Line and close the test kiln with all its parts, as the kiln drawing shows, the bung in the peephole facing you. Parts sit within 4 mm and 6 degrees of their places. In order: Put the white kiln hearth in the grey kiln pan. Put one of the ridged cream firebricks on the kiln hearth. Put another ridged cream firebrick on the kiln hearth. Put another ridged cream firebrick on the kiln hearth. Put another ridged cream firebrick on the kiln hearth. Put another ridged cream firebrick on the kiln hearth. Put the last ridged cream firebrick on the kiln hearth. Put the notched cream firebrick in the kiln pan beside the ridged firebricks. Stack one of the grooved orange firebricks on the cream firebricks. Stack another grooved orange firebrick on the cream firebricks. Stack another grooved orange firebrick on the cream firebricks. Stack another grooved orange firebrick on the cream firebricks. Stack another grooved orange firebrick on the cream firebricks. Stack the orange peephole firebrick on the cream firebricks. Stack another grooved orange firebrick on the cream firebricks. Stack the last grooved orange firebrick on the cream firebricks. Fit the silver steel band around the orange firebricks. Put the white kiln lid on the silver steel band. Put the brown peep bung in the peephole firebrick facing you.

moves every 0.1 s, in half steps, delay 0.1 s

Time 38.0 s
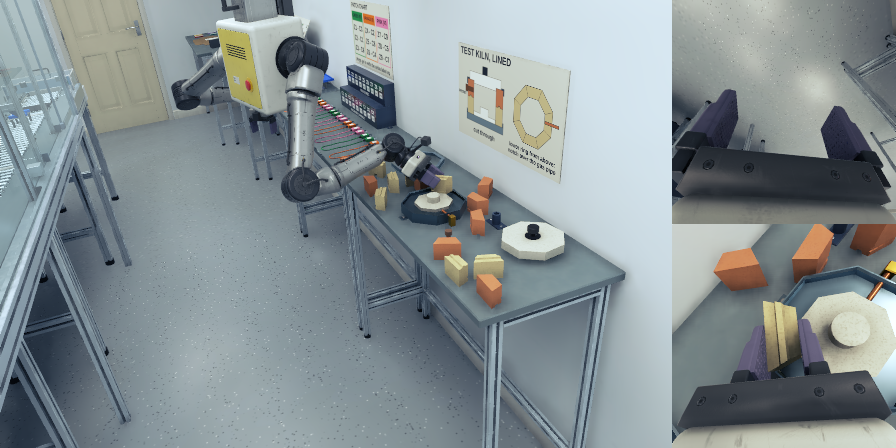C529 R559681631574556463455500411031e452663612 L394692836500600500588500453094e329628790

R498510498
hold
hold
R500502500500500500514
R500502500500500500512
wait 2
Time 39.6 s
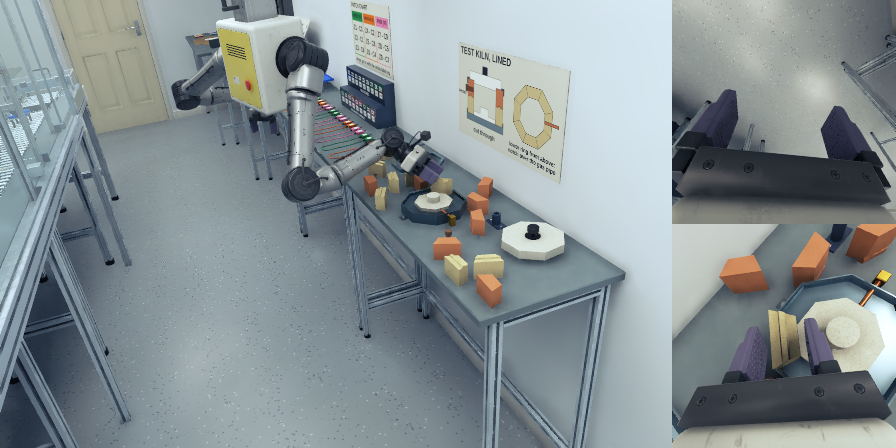C529 R558675631573558464457498410043e452662610 L394692836500600500588500453094e329628790

R486488535496486532500
R486502539496484534505e544502495 L500500500
R486506539498482534500e544502499
R486506539500482534500e546500499
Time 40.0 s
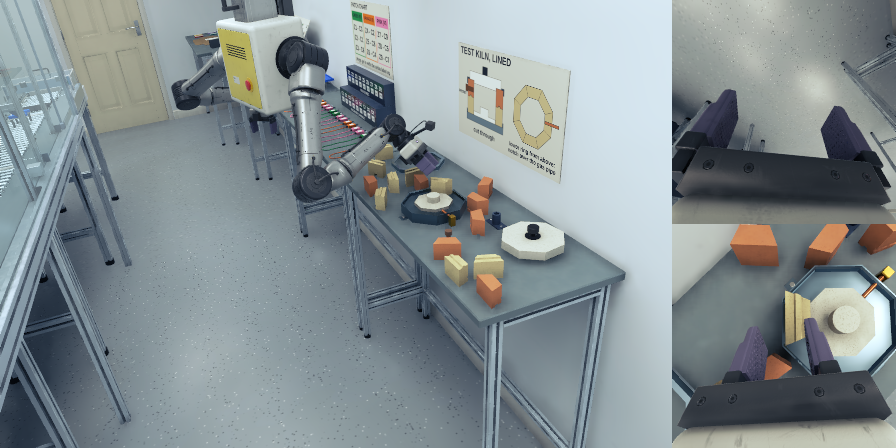C529 R555673639562572469469486406043e461661607 L394692836500600500588500453094e329628790

R486506537500480534500e546500501
R486506539500478534497
R484508539502478532500
R484508537502478532500
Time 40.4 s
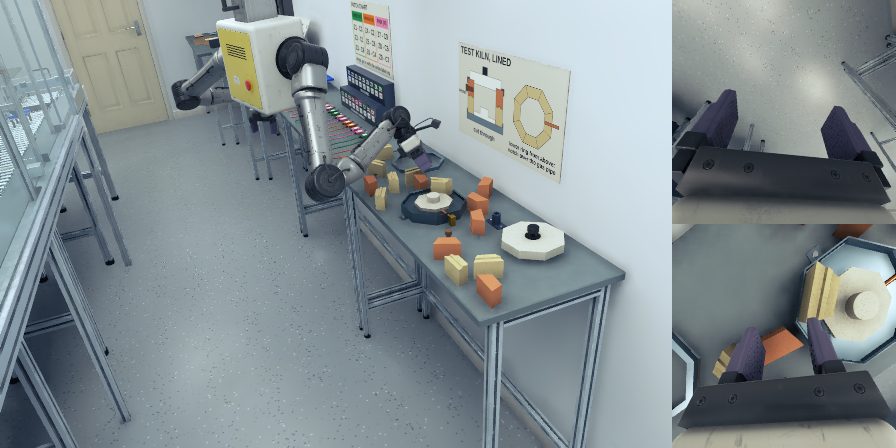C529 R552674647546586477488481403048e471661607 L394692836500600500588500453094e329628790

R482508539504478532500e546490495
R484508539506478530500e557476477
R484508537506476530500e562466470
R484508537506476530500e564462472
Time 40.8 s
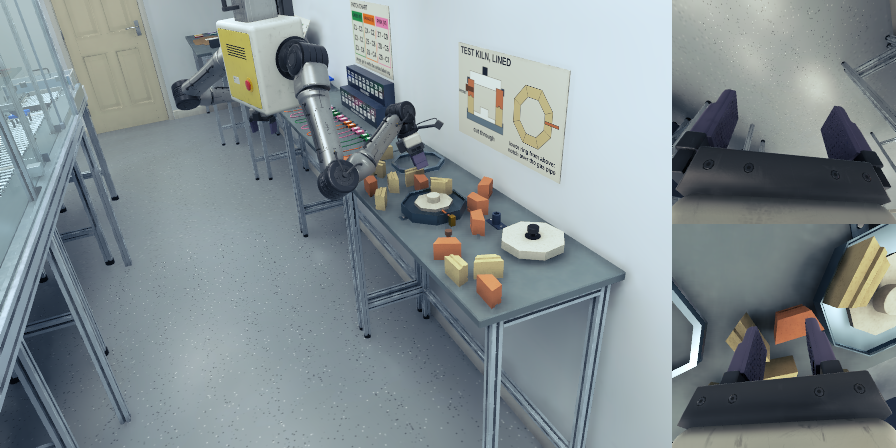C529 R548676656529595486509483402046e481659605 L394692836500600500588500453094e329628790

R484506539508476529500e562460474
R484508537510478529500e555464479
R484508533511478525500e547470487
R486510529509482521500e537478492
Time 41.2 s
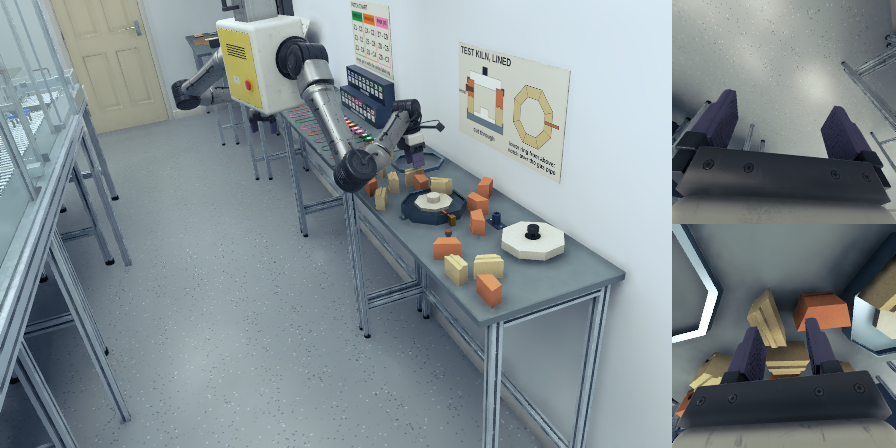C529 R544678664508600496531494405046e496650599 L394692836500600500588500453094e329628790

R489514523507488514500e524484495
R493512514505492510500e512490497
R496506506504496504500e504496496
hold
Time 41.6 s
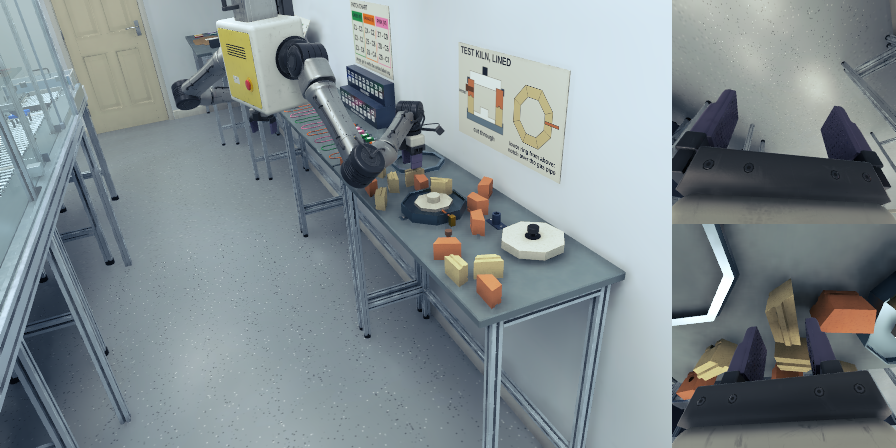C529 R542680667500600500537500407046e500647599 L394692836500600500588500453094e329628790

R500500500
hold
Re511486491
Re530458476
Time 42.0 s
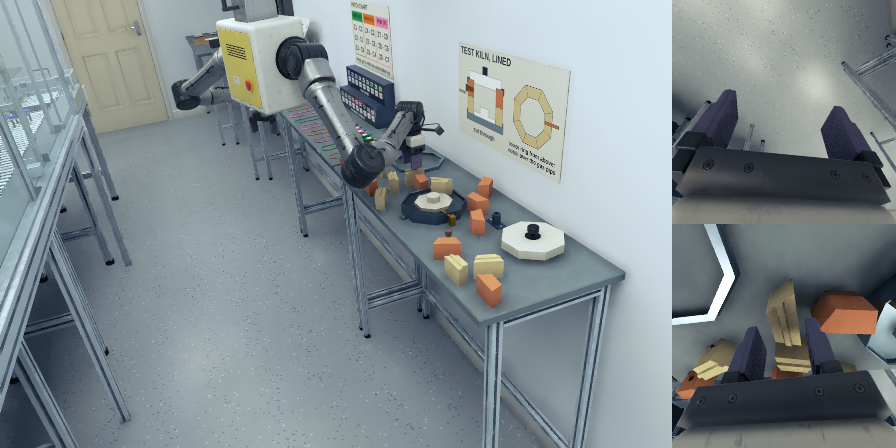C529 R542680668500600500537500407046e500647598 L394692836500600500588500453094e329628790

Re546436469
Re550430469
Re550430475
Re547432481
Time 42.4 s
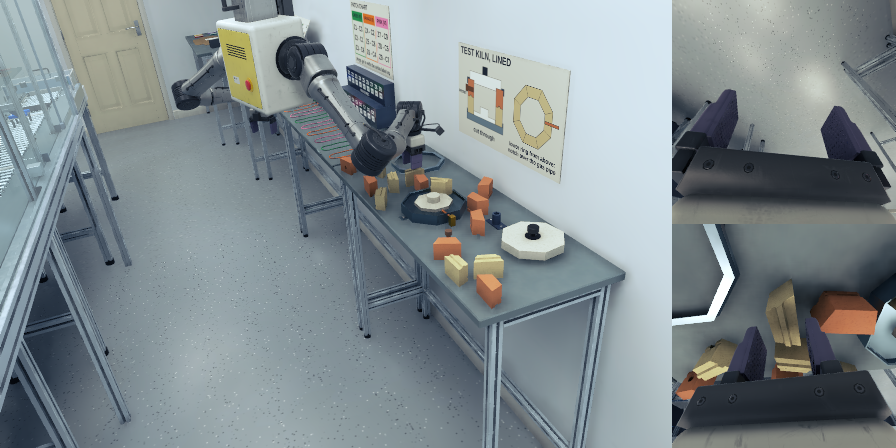C529 R542680667500600500537500407046e508636593 L394692836500600500588500453094e329628790

Re543436487
Re541440492
Re536444496
Re532452500
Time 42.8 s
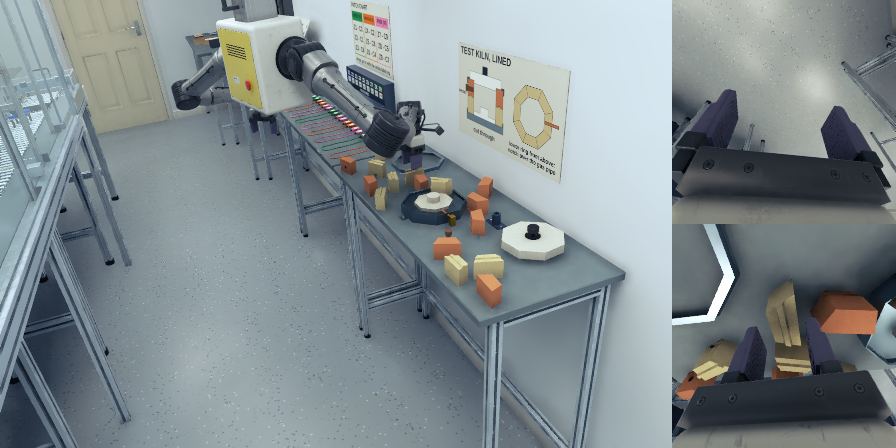C529 R542680667500600500537500407046e519620590 L394692836500600500588500453094e329628790

Re530456502
Re526460502
Re522466503
hold
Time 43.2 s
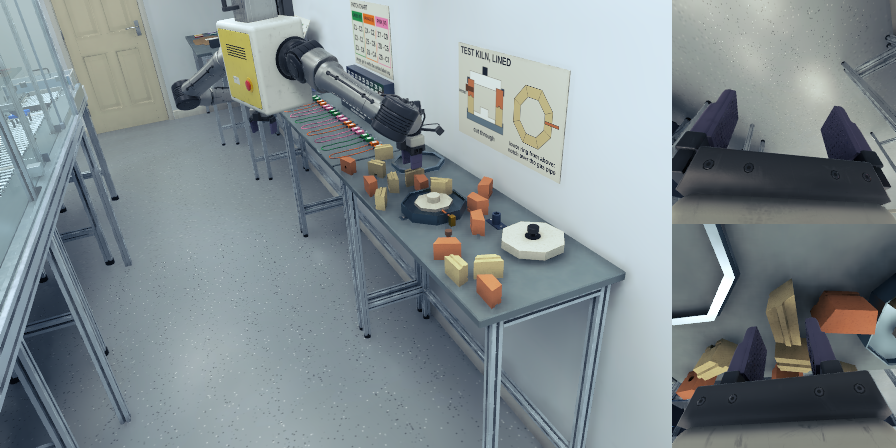C529 R542680667500600500537500407046e524613590 L394692836500600500588500453094e329628790

hold
hold
R500512498
R498524498
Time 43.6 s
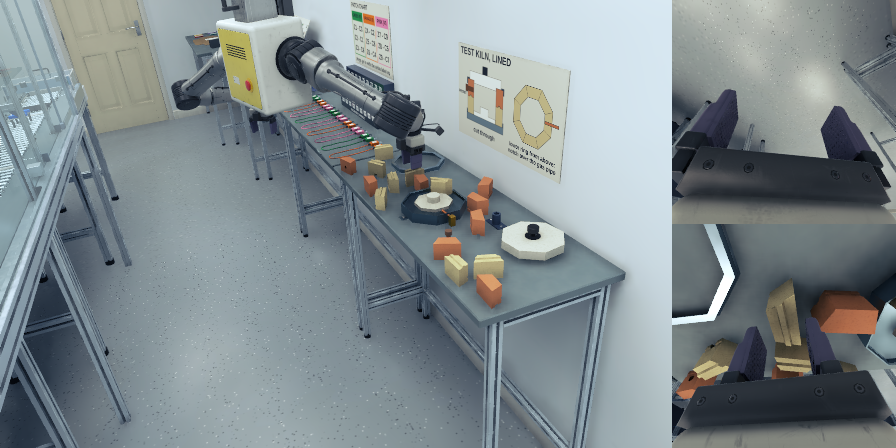C529 R542680667500600500537500407046e525611590 L394692836500600500588500453094e329628790

R498534500
R500536500500500500491
R500532500
R500522498
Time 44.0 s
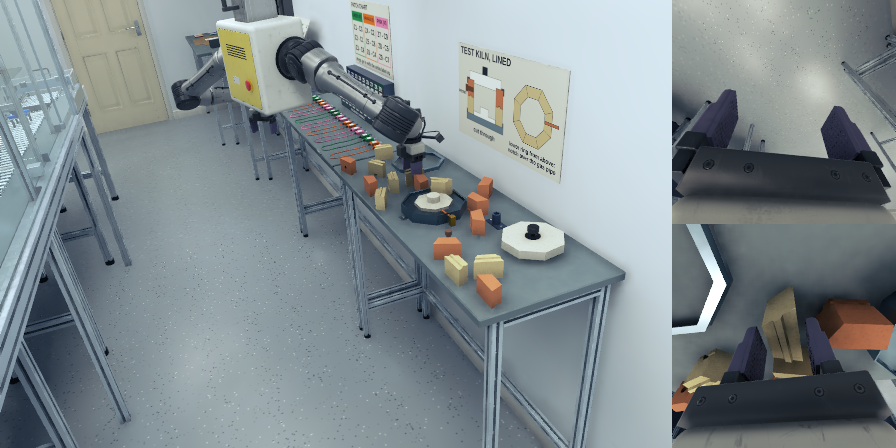C529 R542688667500600500537500407046e524615592 L394692836500600500588500453094e329628790

hold
R500502500
hold
R500500500500500500485
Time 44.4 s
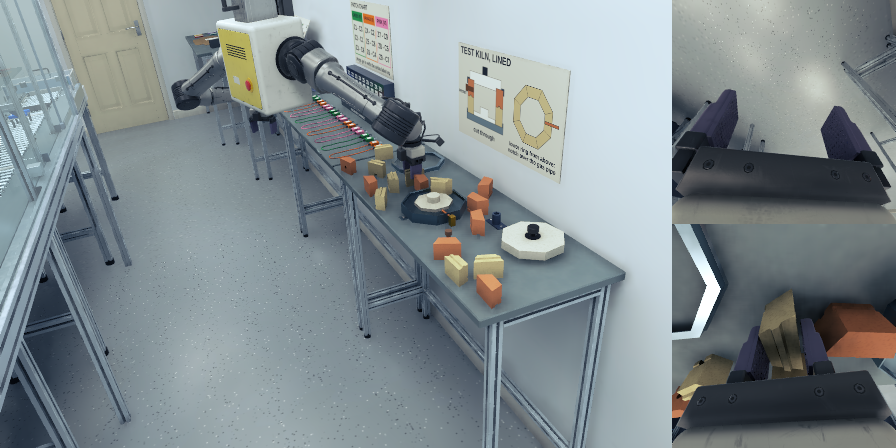C529 R542689667500600500537500407037e524616592 L394692836500600500588500453094e329628790

hold
hold
hold
R500486500
R500460500
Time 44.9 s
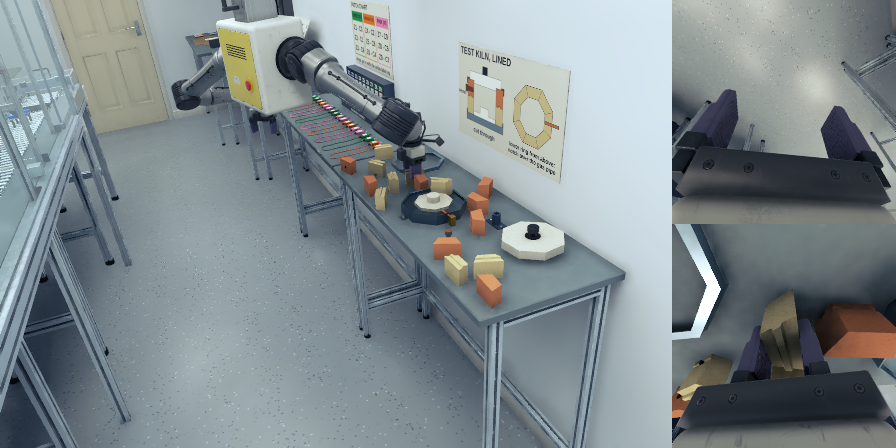C529 R542689667500600500537500407031e524615591 L394692836500600500588500453094e329628790

R502436498
R502420496500502500500
R501424488500506502500
R499446478500508502500
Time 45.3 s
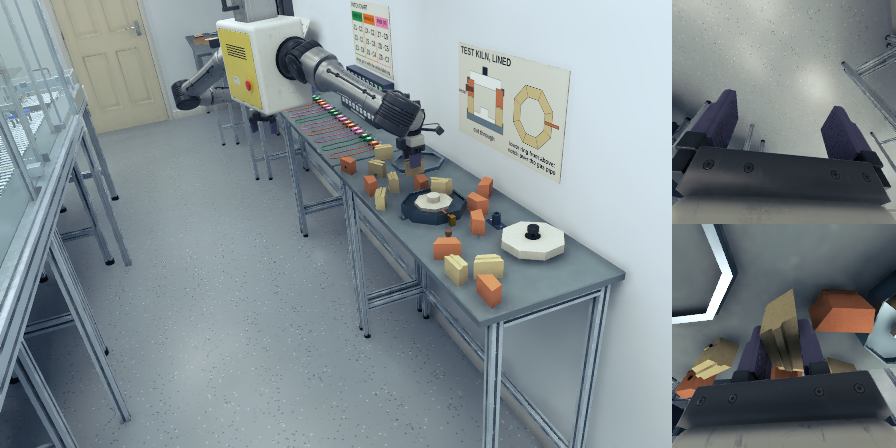C529 R542677667501600500537500407031e525608589 L394692836500600500588500453094e329628790

R501470478500508500500
R501488488
hold
hold
